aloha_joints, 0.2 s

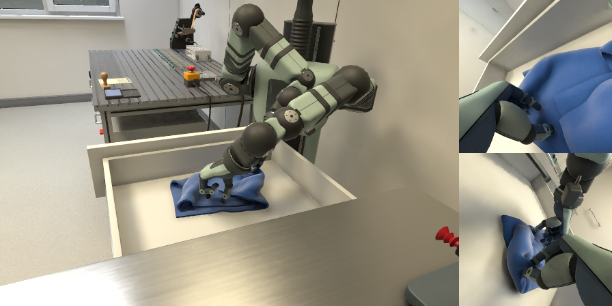R joints 142 -15 61 107 73 -7 40, 457 3 812, 12 -13 -98, 93 -33 16, 0, tips 12 34 104, 13 48 105, 6 38 53, -8 36 47. L joints 114 -2 38 52 -3 -55 -72, 587 -53 786, -1 0 -100, 0 100 0, 16, tips 13 -19 105, 13 -59 105, 6 -36 62, -8 -34 56. Torso joints 508. Camera 1155 200 1221, -83 -32 -45, -38 92 4
[1.982, -0.029, 0.670, 0.913, -0.051, -0.965, -1.256, 0.20, 0.013, -0.019, 0.105, 0.013, -0.059, 0.105, 0.006, -0.036, 0.062, -0.008, -0.034, 0.056, 2.478, -0.259, 1.063, 1.874, 1.279, -0.131, 0.702, 0.00, 0.012, 0.034, 0.104, 0.013, 0.048, 0.105, 0.006, 0.038, 0.053, -0.008, 0.036, 0.047, 0.508]

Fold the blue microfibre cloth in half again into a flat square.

[1.978, -0.029, 0.668, 0.913, -0.052, -0.963, -1.257, 0.20, 0.013, -0.019, 0.104, 0.012, -0.059, 0.105, 0.006, -0.036, 0.063, -0.008, -0.034, 0.056, 2.477, -0.259, 1.063, 1.873, 1.279, -0.131, 0.701, 0.00, 0.018, 0.069, 0.082, 0.021, 0.014, 0.082, 0.006, 0.038, 0.053, -0.008, 0.035, 0.048, 0.508]
